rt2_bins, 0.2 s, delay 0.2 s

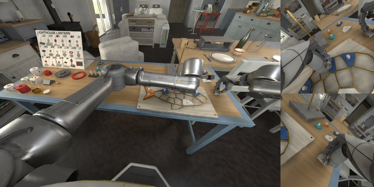R 649 -456 13, 7 0 -100, 99 16 7, 16, tips 16 34 134, 26 65 136, 6 67 136, -11 44 71. L 622 -221 32, 1 -12 -99, -99 12 -2, 2, tips 17 -39 134, 26 -57 135, 6 -56 135, -11 -46 60. Base. Head 7 45. Camera 136 7 442, 69 9 -71, 13 -99 0

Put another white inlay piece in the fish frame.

0 128 128 128 128 128 128 255 128 129 128 128 125 127 128 125 127 128 128 128 128 128 126 136 120 128 255 128 128 128 128 128 128 128 128 128 128 128 128 128 128 128 128 128
